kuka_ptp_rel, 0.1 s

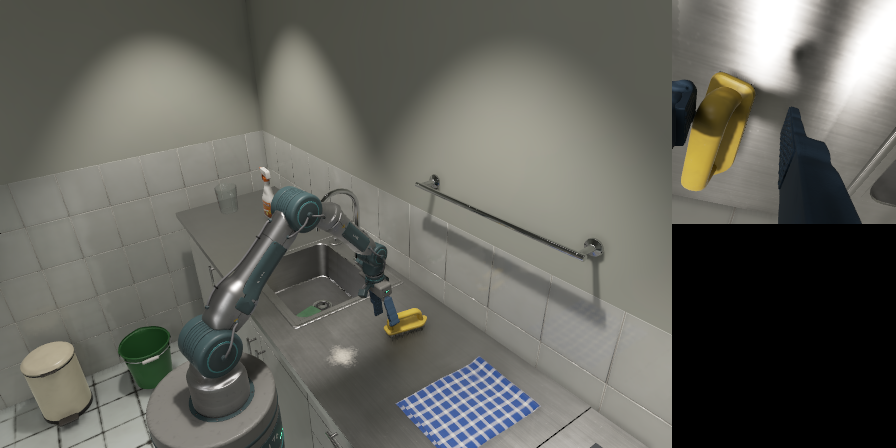R joints -56 43 95 -2 36 12, 379 502 977, 7 6 -100, -71 70 0, 76. Torso joints 287. Camera 597 -797 1993, -23 86 -45, 97 23 -6

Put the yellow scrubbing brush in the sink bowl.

PTP_REL {A1 0.07, A2 -1.07, A3 0.18, A4 0.05, A5 0.88, A6 -0.13}
